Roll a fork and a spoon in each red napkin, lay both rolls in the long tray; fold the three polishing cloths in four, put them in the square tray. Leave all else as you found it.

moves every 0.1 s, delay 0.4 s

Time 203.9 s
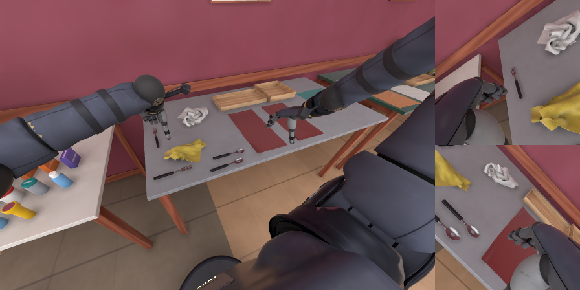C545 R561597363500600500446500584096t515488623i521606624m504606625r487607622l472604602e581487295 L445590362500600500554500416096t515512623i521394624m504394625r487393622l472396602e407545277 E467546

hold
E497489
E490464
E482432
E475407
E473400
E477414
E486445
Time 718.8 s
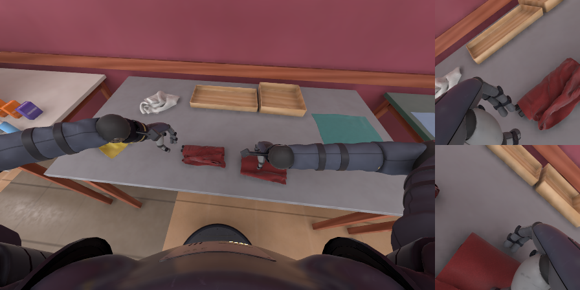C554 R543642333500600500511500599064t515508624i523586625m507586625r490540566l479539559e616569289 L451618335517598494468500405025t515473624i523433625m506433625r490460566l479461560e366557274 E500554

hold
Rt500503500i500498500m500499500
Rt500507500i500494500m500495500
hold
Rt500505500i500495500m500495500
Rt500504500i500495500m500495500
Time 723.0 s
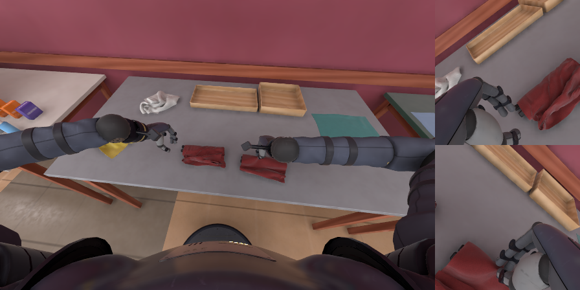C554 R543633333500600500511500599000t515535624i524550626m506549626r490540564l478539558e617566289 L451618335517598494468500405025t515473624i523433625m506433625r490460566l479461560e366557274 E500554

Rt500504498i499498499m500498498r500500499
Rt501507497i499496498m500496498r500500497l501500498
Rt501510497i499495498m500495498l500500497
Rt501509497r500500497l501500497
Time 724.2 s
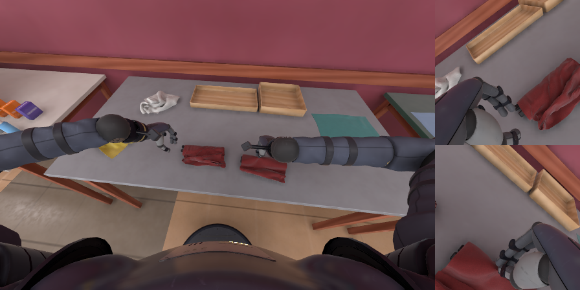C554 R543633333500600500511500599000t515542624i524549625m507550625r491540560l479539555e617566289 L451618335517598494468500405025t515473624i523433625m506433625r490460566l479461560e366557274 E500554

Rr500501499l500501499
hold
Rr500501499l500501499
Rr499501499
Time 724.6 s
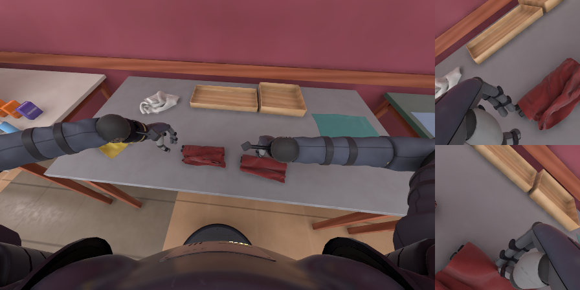C554 R543633333500600500511500599000t515542624i524549625m507550625r490541557l479540552e617566289 L451618335517598494468500405025t515473624i523433625m506433625r490460566l479461560e366557274 E500554

Rr499501499
hold
Rr500501500
hold
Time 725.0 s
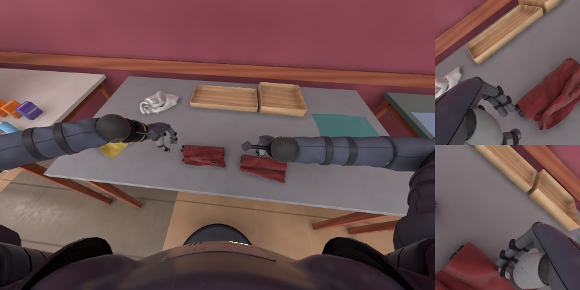C554 R543633333500600500511500599000t515542624i524549625m507550625r490542556l478541551e617566289 L451618335517598494468500405025t515473624i523433625m506433625r490460566l479461560e366557274 E500554

hold
hold
hold
hold
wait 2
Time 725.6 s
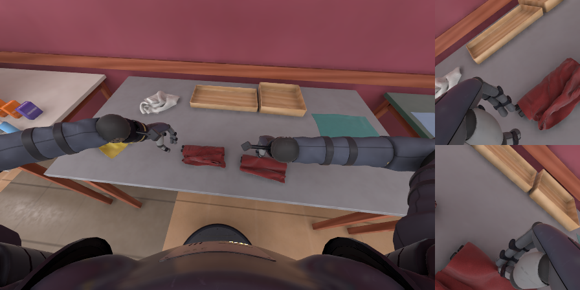C554 R543633333500600500511500599000t515542624i524549625m507550625r490543556l478542551e617566289 L451618335517598494468500405025t515473624i523433625m506433625r490460566l479461560e366557274 E500554

hold
hold
R501501499500501499500t501508497i498497499m499497498
R502503498500503499500t500499499i500505501m500505500r500499502l500499501
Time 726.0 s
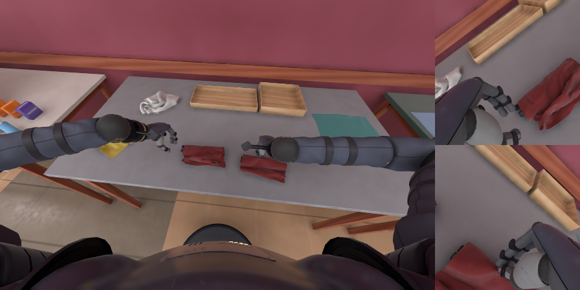C554 R543633333500600500511500599000t515542624i524549625m507550625r490543556l478542551e617566289 L451618335517598494468500405025t515473624i523433625m506433625r490460566l479461560e366557274 E500554

R502504497500503500500t500481501i502520502m501519501r500499504l501499503
R502503497500503500500t500469501i502531501m501530501r500497507l501498507e500499501
R502503498500503500500t500472501i500522500m500522500r500498507l501499505
R502503498500503500500i498515498m499516499r500499505
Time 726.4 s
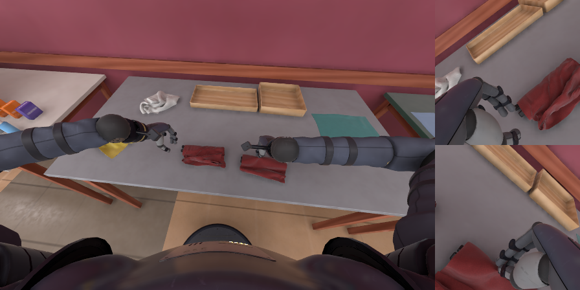C554 R543633333500600500512500599000t515542624i524550625m506550625r490543556l478542551e617566289 L451618335517598494468500405025t515473624i523433625m506433625r490460566l479461560e366557274 E500554

Rl500500502
Rr500500502
Rm500501500l500500502
hold
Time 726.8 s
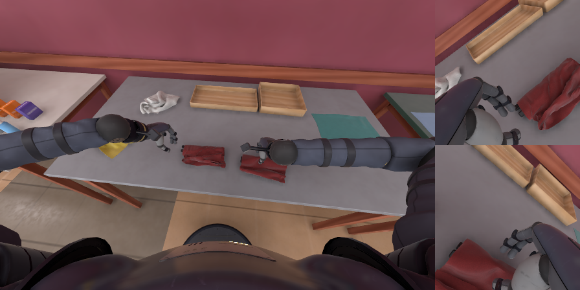C554 R544635332500600500516500599046t515516625i525577627m507576626r490540563l479539557e616567289 L451618335517598494468500405025t515473624i523433625m506433625r490460566l479461560e366557274 E500554

hold
R500504500
R500507500
R500510499
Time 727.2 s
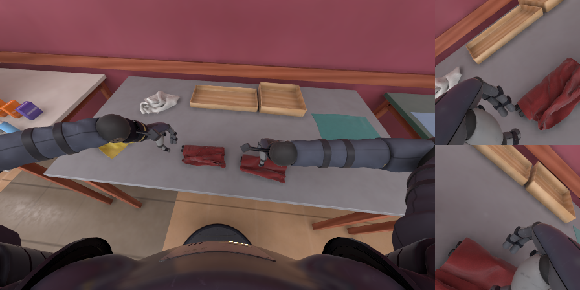C554 R544635332500600500518500598058t515510625i523583625m506584625r490540566l479539559e616567289 L451618335517598494468500405025t515473624i523433625m506433625r490460566l479461560e366557274 E500554

R501512499
R501512500
R500512499 L500500500
R500509499
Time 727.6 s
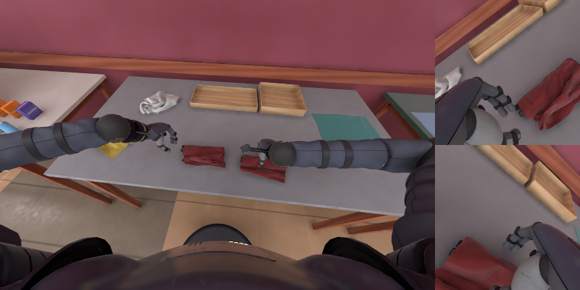C554 R544637332500600500518500598058t515510625i523583625m506584625r490540566l479540559e616568289 L451618335517598494468500405025t515473624i523433625m506433625r490460566l479461560e366557274 E500554

R500506500
hold
hold
hold
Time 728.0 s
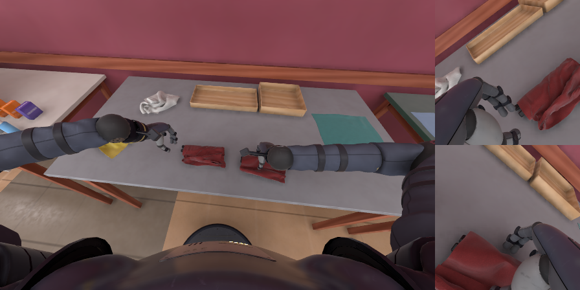C554 R544642332500600500518500598058t515510625i523583625m506584625r490540566l479540559e615571289 L451618335517598494468500405025t515473624i523433625m506433625r490460566l479461560e366557274 E500554

hold
Rt500504500i500495500m500495500
hold
Rt500505500i500495500m500495500
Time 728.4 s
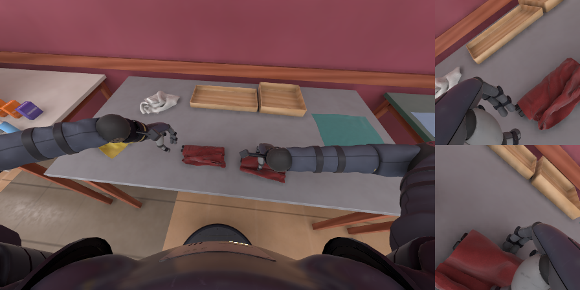C554 R544643332500600500518500598059t515510625i523583625m506584625r490540566l479540559e615571289 L451618335517598494468500405025t515473624i523433625m506433625r490460566l479461560e366557274 E500554

Ri500495500m500495500
Rt500504500i500495500m500495500
Rt500504500i500495500m500495500
Rt500505500i500495500m500495500
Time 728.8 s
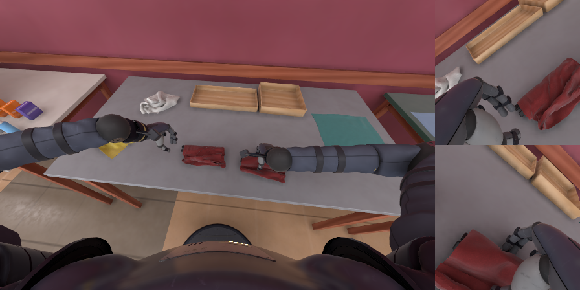C554 R544643332500600500518500598054t515511625i523580625m506580625r490540566l479540559e615571289 L451618335517598494468500405025t515473624i523433625m506433625r490460566l479461560e366557274 E500554

Rt501505500i500495500m500495500
Rt501505500i500495500m500495500
Rt500506500i500495500m500495500
Rt500506500i500495500m500495500
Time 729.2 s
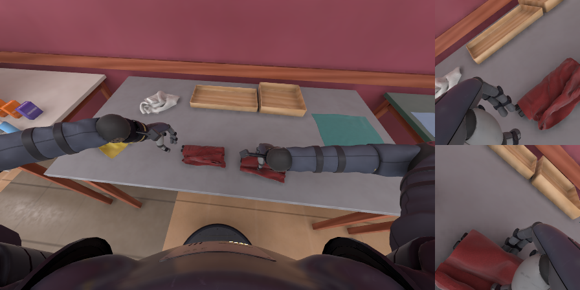C554 R544643332500600500518500598045t514514625i523574625m506574625r490540566l479540559e615571289 L451618335517598494468500405025t515473624i523433625m506433625r490460566l479461560e366557274 E500554

Rt500506500i500495500m500495500
Rt500507500i500495500m500494500
Rt500508500i500494500m500494500
Rt501503499i500494499m500493499
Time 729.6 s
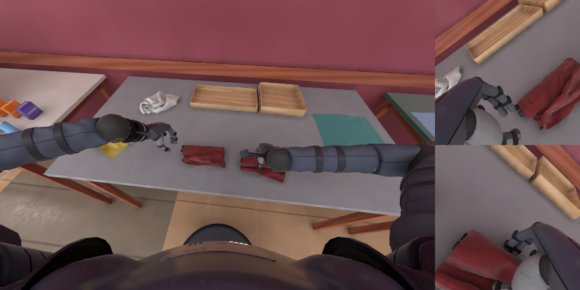C554 R544643332500600500518500598035t515518625i523568625m506568625r490540566l479540559e615571289 L451618335517598494468500405025t515473624i523433625m506433625r490460566l479461560e366557274 E500554

Ri500492499m500497499
Rt501508499i499496499m500496498
Rt501515498i499495498m500495498r500500499l500500499
Rt501519497i498493497m499493497r500500497l500500497
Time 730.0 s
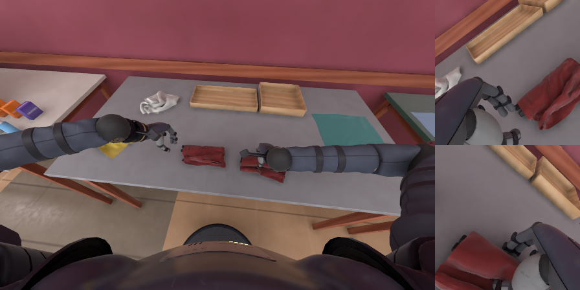C554 R544643332500600500518500598030t514519625i524564626m506564627r490540566l479540559e615571289 L451618335517598494468500405025t515473624i523433625m506433625r490460566l479461560e366557274 E500554

R500501499t501521496i499491497m499492497l501500497
Rr500500497
R501500500r500500497l501501498
Rl500500498
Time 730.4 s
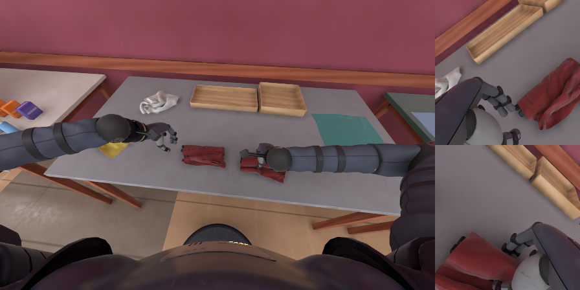C554 R544643332500600500518500598029t515518625i524562626m507563626r490540566l478540559e615571289 L451618335517598494468500405025t515473624i523433625m506433625r490460566l479461560e366557274 E500554

R500499500r500500497l500500498
Rr500500497l500500498
R500499500l500501498
R500499500r500501498l500501498
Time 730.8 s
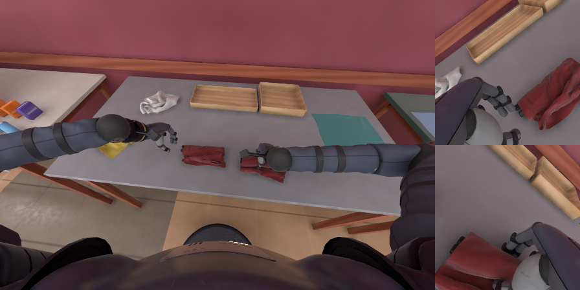C554 R544643332500600500518500598029t514519625i525562626m506563626r490540562l479540556e615571289 L451618335517598494468500405025t515473624i523433625m506433625r490460566l479461560e366557274 E500554

Rr500501498l500501498
R500499500i498494498
Ri499495499m500495498r500501499l500501499
Rt502510498
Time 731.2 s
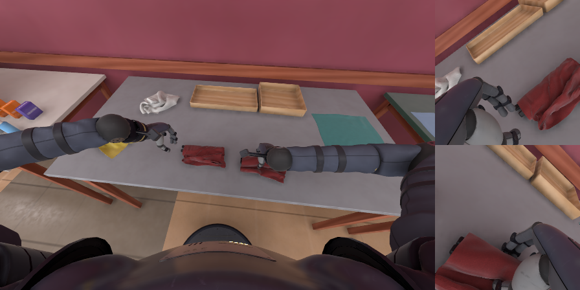C554 R544643332500600500518500598029t514519625i525562626m506563626r490540559l479540553e615571289 L451618335517598494468500405025t515473624i523433625m506433625r490460566l479461560e366557274 E500554

Rm500494498r500501499
Rt501511497i499494498m500493497r499501499
Rt501512497r499501499
Ri499493498r500501499
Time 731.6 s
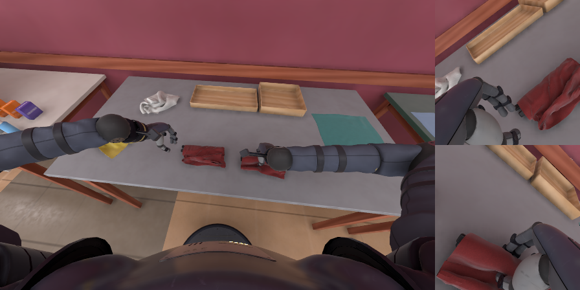C554 R544643332500600500518500598014t514530623i524558625m506560625r490541557l478542551e615571289 L451618335517598494468500405025t515473624i523433625m506433625r490460566l479461560e366557274 E500554

Rm499493497
Rr500501500
R500498500
R500495500m500492498
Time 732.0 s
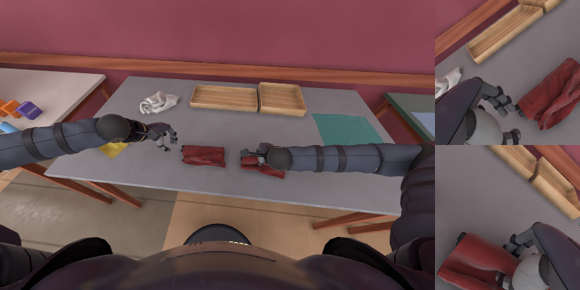C554 R544642332500600500518500598014t515530624i524558625m507560625r490542556l478542551e615571289 L451618335517598494468500405025t515473624i523433625m506433625r490460566l479461560e366557274 E500554

R500493500
R500493501
R500492501t501513497i498493498m499492497
R500491500e500493502
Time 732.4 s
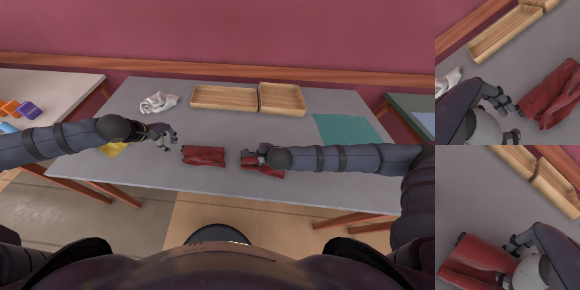C554 R544642332500600500518500598014t515530624i524557625m506559625r490543556l478542551e616571289 L451618335517598494468500405025t515473624i523433625m506433625r490460566l479461560e366557274 E500554

R500492500
R499492501t502514496
R500492501i499493497
R500493500
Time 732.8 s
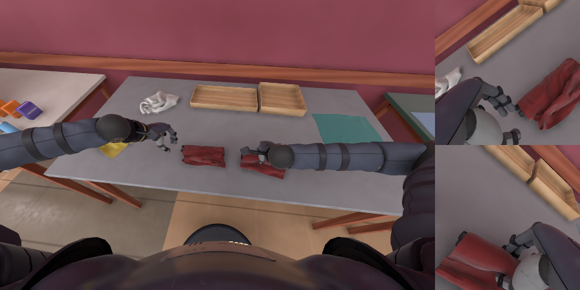C554 R544639332500600500518500598014t515529624i524557625m507559626r490543556l478542551e616569289 L451618335517598494468500405025t515473624i523433625m506433625r490460566l479461560e366557274 E500554

R500495500
R500497500
R500498500
hold
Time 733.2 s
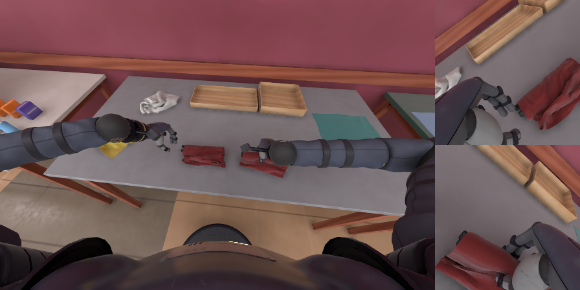C554 R544635332500600500518500598014t515529624i524557626m506558626r490543556l478542551e616567289 L451618335517598494468500405025t515473624i523433625m506433625r490460566l479461560e366557274 E500554

hold
hold
hold
hold
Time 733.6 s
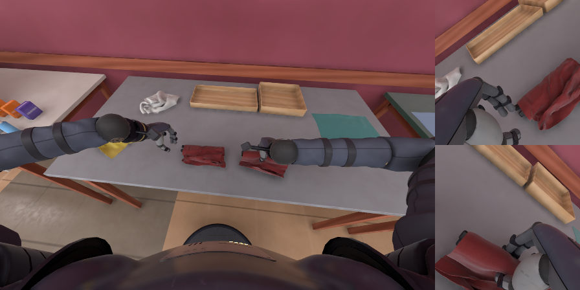C554 R544634332500600500518500598013t515529624i524557625m506558626r490543556l478542551e616566289 L451618335517598494468500405025t515473624i523433625m506433625r490460566l479461560e366557274 E500554

hold
hold
hold
hold
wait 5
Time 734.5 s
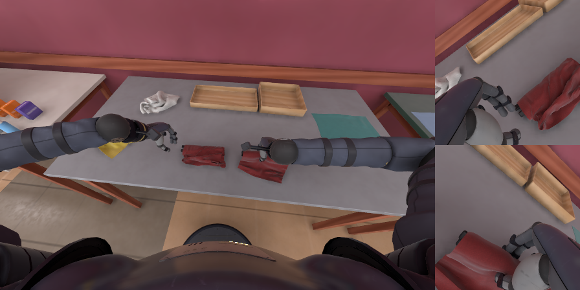C554 R544634332500600500518500598014t515529624i524557625m506558626r490543556l478542551e616566289 L451618335517598494468500405025t515473624i523433625m506433625r490460566l479461560e366557274 E500554

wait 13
R502495502500501500500
R503490504501502500500
R504485506502502500500
R506483507502502500500
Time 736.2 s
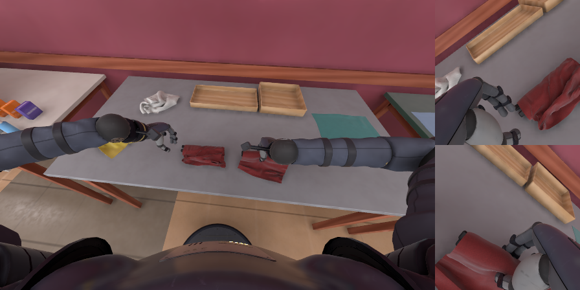C554 R544634332500600500518500598014t515529624i524557625m506558626r490543556l478542551e616566289 L451618335517598494468500405025t515473624i523433625m506433625r490460566l479461560e366557274 E500554

R507482508501502500500
R507483509501502499500
R509485510502503499500
R511487511502504499500
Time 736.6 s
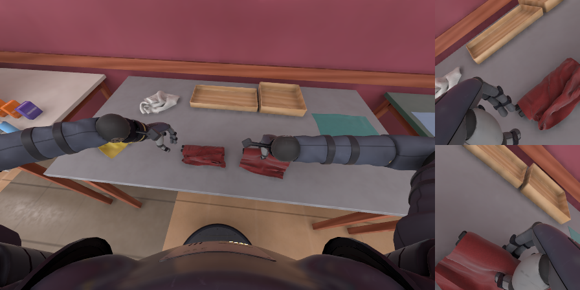C554 R545630334500600501520499598014t515529624i524557625m506558626r490543556l478542551e617565289 L451618335517598494468500405025t515473624i523433625m506433625r490460566l479461560e366557274 E500554

R512489512502504499500e504492497
R512490513503504500500e503492497
R513490513503504500500
R513491512502504499500
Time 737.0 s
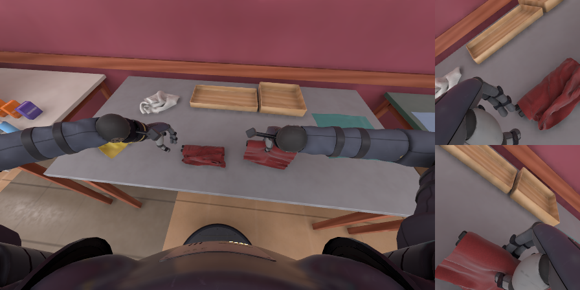C554 R549623338501600504524496597014t515529624i524557625m506558626r490543556l478542551e619561287 L451618335517598494468500405025t515473624i523433625m506433625r490460566l479461560e366557274 E500554

R512491512502504499500
R513491513502504499500
R513490513502504499500
R513490513502504499500
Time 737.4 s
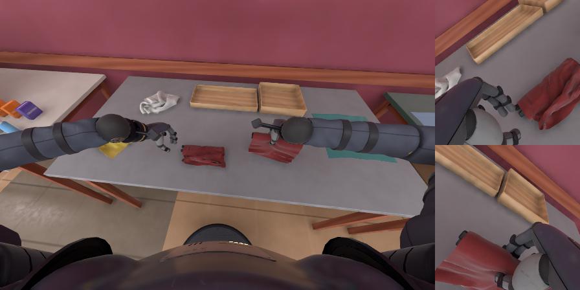C554 R555618344502600507530493595014t515529624i524557625m506558626r490543556l478542551e620559286 L451618335517598494468500405025t515473624i523433625m506433625r490460566l479461560e366557274 E500554

R513491513503504499500
R512491512503504499500
R509493509
R506496506501501500500t501514496
